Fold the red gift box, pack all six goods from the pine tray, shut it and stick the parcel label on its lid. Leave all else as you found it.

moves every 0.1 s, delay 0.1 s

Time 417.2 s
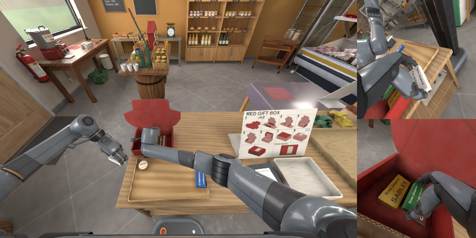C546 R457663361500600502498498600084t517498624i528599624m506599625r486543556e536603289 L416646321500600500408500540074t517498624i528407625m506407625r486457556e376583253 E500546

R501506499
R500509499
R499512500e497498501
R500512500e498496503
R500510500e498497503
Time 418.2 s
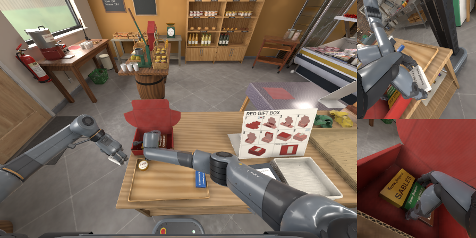C546 R457671361500600502497498600084t517498624i528599624m506599625r486543556e535601290 L416646321500600500408500540074t517498624i528407625m506407625r486457556e376583253 E500546

hold
R500500499t501526500i499486502m500487500
R500501499t501508501i500495501m500496500
R500502500t501499500i500501500m500501500e500497503
Rt501499500i500501500m500501500
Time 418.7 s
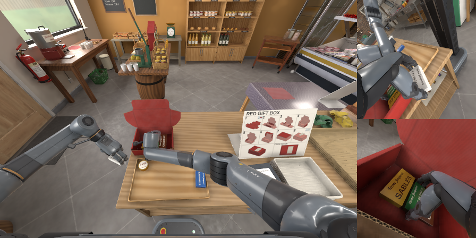C546 R457672361500600502497498600086t516497623i528599624m506599625r486543556e535601290 L416646321500600500408500540074t517498624i528407625m506407625r486457556e376583253 E500546

R501499500t501499500i500502500m500502500
R500488500t501499501i500502500m500502500e505494507 Lt502466497i500516500m499516498
R500475500t501496500i500504500m500505500r500499502e509491511
R502466499t500495499m500504500r500499505e513492510
R504462497t500497499i500501500m500501500r500497507e515494509
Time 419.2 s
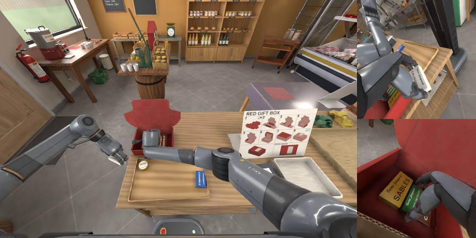C546 R457666361500600502497498600093t517493624i529603624m506603625r486543557e537599293 L416646321500600500408500540074t517498624i528407625m506407624r486457556e377583253 E500546

R509463493r500498507e520495508
R515469487500501499500r500499505e524499505
R523481480e530506498
R530491474499502500500e534514489
R534496472499502500500i500499500r500500501
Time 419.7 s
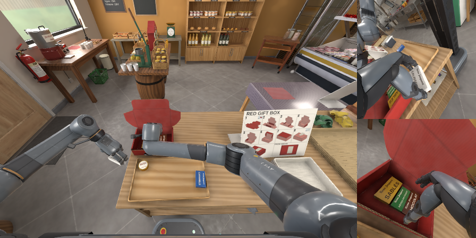C546 R464649355500600503498497600096t517490623i529604624m506604625r487540566e550598295 L416646321500600500408500540074t517498624i528407625m506407624r486457556e377583253 E500546

R536497473 L501499501
R535498473499502499500 L505499507500498500500
R534499473 L510499515500495500500
R534501473500502500500e534503483 L516499524501494500500
R534503473500502500500e534501482 L520498529501492500500
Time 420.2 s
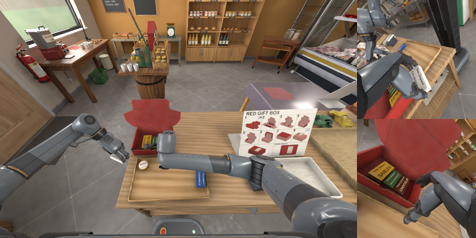C546 R485647339500600502502498600096t517490623i529603624m506604625r487540567e574604285 L419646326500600500407500536074t517498624i528407625m506407624r486457556e379586258 E500546

R534506471499502499500e533502479 L521498530500492500500
R534509469e532501476 L520499529500492500500
R534509470499501500500e533498475 L520500529501492500500
R534509471499502500500e533495474 L520499530501492500500
R533509472e530493474 L520499529500492500500
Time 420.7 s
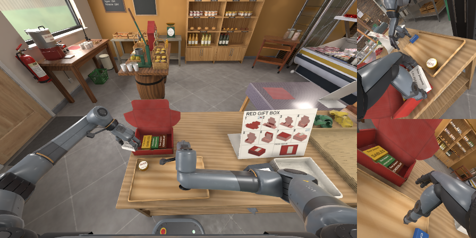C546 R502650324500600502504498600096t517490623i529603624m506604625r487540567e589604274 L429645341500600500403500522074t517498624i528407625m506407624r486457556e385589268 E500546

R533509472500502499500e529491473 L520499529501492500500
R532509472e528488472 L520500529501492500500
R530510473500501500500e526486473 L520501528501492501500
R524517477499501500500e519489477 L519506527501492500500
R518523483e512494483 L517512526501493500500
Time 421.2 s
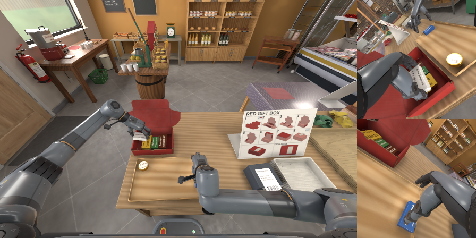C546 R519655309500600503507497600096t517490623i529603624m506604625r487540567e605598259 L441646357500600500400500507074t517498624i528407625m506407624r486457556e395591280 E500546

R512523490 L514519522500495500500
R506518495 L510524517500496500500
R503510498 L505527509501497500500
L502527502
R500500499 L500523499
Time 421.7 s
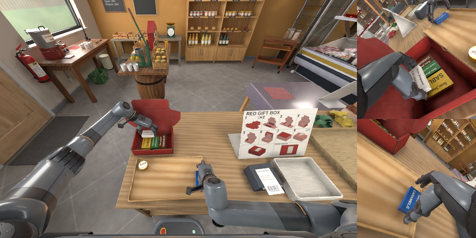C546 R525664303500600502508498600096t517490623i529603624m506604625r487540567e609596253 L447656368500600499400500498074t517498624i528407625m506407624r486457556e407593288 E500546

L499517499
L500509499
hold
Lt504466497i499516501m499516499
hold
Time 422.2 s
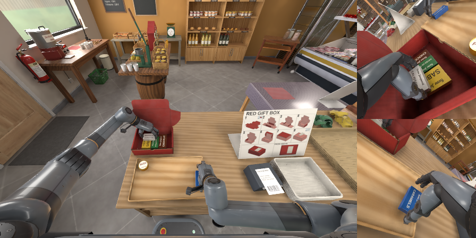C546 R525665303500600502508498600096t517490623i529603624m506604625r487540567e609596253 L448664368500600500400500497074t517498624i528408625m506407624r486457556e410595289 E500546

Rt500502501i500498501m500497500 Lt503474499i500512501m499512500
Lt500491500i500504500m500504500
Lt499500500i500500499m500499500
Lt499501500i500499500m500499500
Lt499501500i500498500m500498500
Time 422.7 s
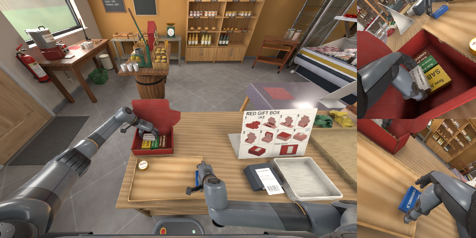C546 R525665303500600502508498600093t517492623i529601625m506601625r487540567e609596253 L448664368500600500400500497077t517500623i528406624m506406624r486457556e410595289 E500546

Lt500501500i500498500m500498500
L500500500t500506500i500495500m500495500r500501502
Lt500507500i501494500m500494500r500501505
Lt500505500i500497500m500496500r500501505
Lr500501505
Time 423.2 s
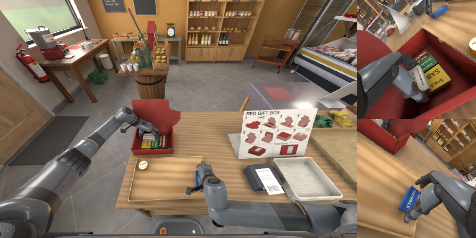C546 R525664303500600502508498600092t517492624i529601625m506601625r487540567e609596253 L448664368500600500400500497091t517507623i529400624m506400624r487458559e410595289 E500546

Lr500501505
Lt500499500r500501504
L500499500r500501503
R500503500 L500493500
R499506500 L499485500
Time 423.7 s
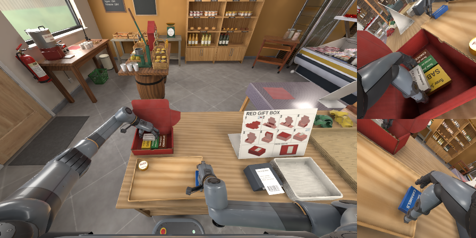C546 R525665303501600502508498600092t517492624i529601625m506601625r487540567e609597253 L448663368500600500400500497090t517506623i528400624m506400624r487460566e409594289 E500546

R499507500 L499479499r500500501
R498508500 L500476498500501500500
R499509501 L500476496
R499508501 L500479494500502500500
R500506500 L499483494500502500500
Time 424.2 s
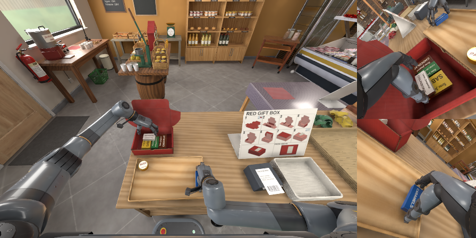C546 R525669304501600502508498600092t517492624i529601625m506601625r487540567e607598253 L447652366500600501400500499090t517506623i528400624m506400624r487460567e404592287 E500546

R500505500 L499487495499502500500
hold
hold
L500500500
hold
Rt500502500i500499500m500497500 L500499498500501500500t500496500i500504500m500503500
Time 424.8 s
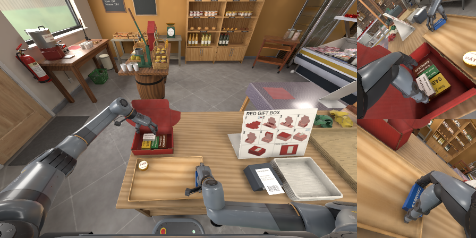C546 R525671304500600502508498600092t517492624i529601625m506601625r487540567e607599253 L447648365500600500400500501090t517506623i528400624m506400624r487460567e401590286 E500546

Rt500505500i500497500m500495500 L500499490500504500500t500491500i499509500m500509500e497504494
Rt500505500i500497500m500495500 L500498480500508500500t500494500i499506500m500511500
Rt500504500i500497499m500495500 L498496469500512500500t500495500i499505500m500505500
Rt500504500i500497499m500495500 L497494463500515500500i500502500
Rt500505500i500497500m500495500 L497496462500516500500t500490500i500505500m500503500r500500499
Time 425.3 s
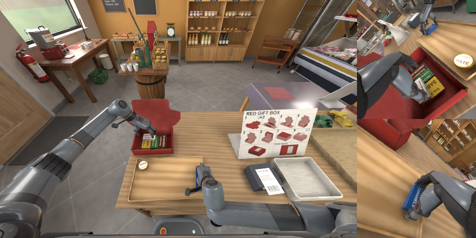C546 R525671304500600502508498600082t517498624i528597625m506595625r487540567e607599252 L447646356500600500401500513074t517499623i528408625m506409624r487460567e397592282 E500546

Rt500502500i500495500m500495500 L498499463499516499500t500497500i500502500m500502500r500501500
Rt499499500i499494500m500501500 L498503467499516499500t500493500i500504500m500504500r500500499
Ri500499500m500501500 L498506470499516500500t500502500i500499500m500501500r500500501
Rt500515501i500498501m500495500r500500499 L499508472499516500500i500499500
Rt502529500i499492501m500488499r500500497 L499508472499516500500m500499500
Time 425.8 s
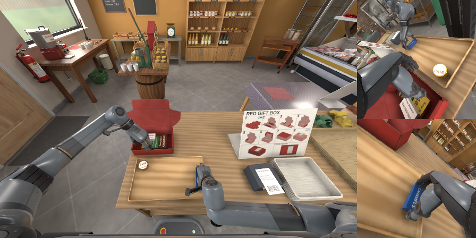C546 R525671304500600502508498600079t517497623i528592625m506593625r487540567e607599253 L446647337500600500409500542063t517492624i527413625m506412624r487460566e390592273 E500546

Rt502536497i499484500m500483498 L499508470500516500500t500502500
Rr500500497 L499509472500516500500
Rm500482498r500500497 L500520480499512500500r500500499
Rt503532497r500500497 L502529490499507500500
Ri499484501r500500497 L502528495499504500500
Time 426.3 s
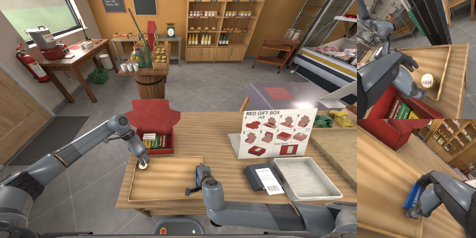C546 R525671304500600502508498600074t516502624i528593625m506593625r487540562e607599253 L445655323500600500425500567067t517495624i527411625m506411624r487460567e389593269 E500546

L501521497500502500500e507509498
Rr500501497 L501511498e504506498
Le501502499
hold
Rr500501499 L500500500
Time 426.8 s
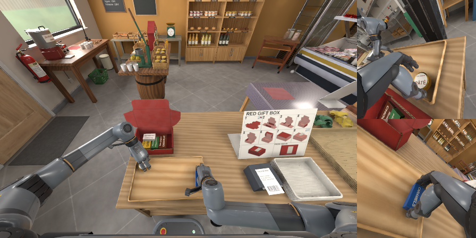C546 R525671304500600502508498600074t517502624i528593625m506593625r487541558e607599253 L446663321500600500427500569067t517495624i527411625m506411624r487460566e391596268 E500546

R500499500
R500493500 L500503500
R499486500e503496503 L500506499
R498479501e503494505 L500508499
R498474502e503493506 L500510499
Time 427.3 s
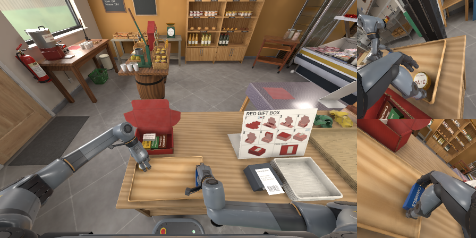C546 R524668304500600502508498600074t517502624i528593625m506593625r487542557e607598253 L446664321500600500427500569067t517495624i527411625m506411624r487460566e391597268 E500546

R497474504 L500510500
R496477506500499500500 L500509500
R496481505 L500507500
R498487504500499500500 L500506499
R498493502
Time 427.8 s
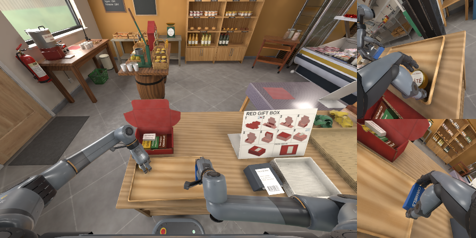C546 R523655306500600502507498600074t517502624i528593625m506593625r487542557e608595256 L446669321500600500427500569067t517495624i527411625m506411624r487460566e392598268 E500546

L500501500
R500499500
hold
R500499501 Lt500497500i500503500m500503500
R497496506 Lt500495500i499506500m500505500
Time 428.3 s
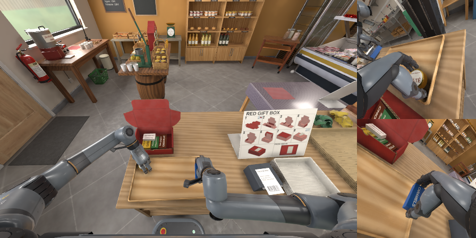C546 R522653307500600502506498600074t517502624i528593625m506593625r487542557e608595257 L446670321500600500427500569067t517495624i527411625m506411624r487460566e393598268 E500546

R493492513500499500500 Lm500505500
R490488520 Lt500495500i499505500m500505500
R488487526500499500500t504532497r500501499e489501522 Lt500496500i500505500m500505500
R486490528e487501524 Lt500496500i500505500m500505500
R486492529501499500500 Lt500496500i500505500m500505500
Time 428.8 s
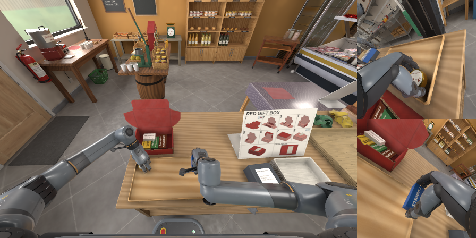C546 R518648317500600502505498600074t518502624i528593625m506593625r486543557e605596263 L446670321500600500427500569053t517488624i527420625m506419624r487460566e392598268 E500546

R486495529501498500500 Lt500501500i500505500m500499500
R486497529500498500500 Lt500495500i500502500m500502500
R487497527 Lt501482498i500507499m500508498r500500498
R488497525500499500500 Lt502470494i499512498m500514497r500500497
R491498519e490497513 Lt503468493i499515497m500515496r500500497
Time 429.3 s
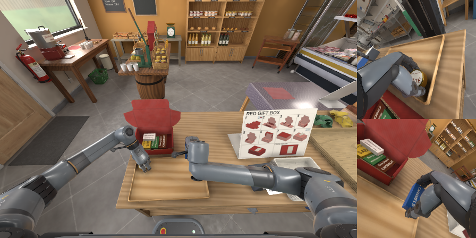C546 R510646333500600501503499600074t518502624i528593625m506593625r486543556e596597274 L446670321500600500427500569048t517487624i526422625m506421624r487460565e392598268 E500546

R494499513501499500500e494497509 Lt503467492i499517497m500517496r500500497
R497499506 Lr500500497
R499499502 Lr500500497
Rt501532497 Lr500500497
hold
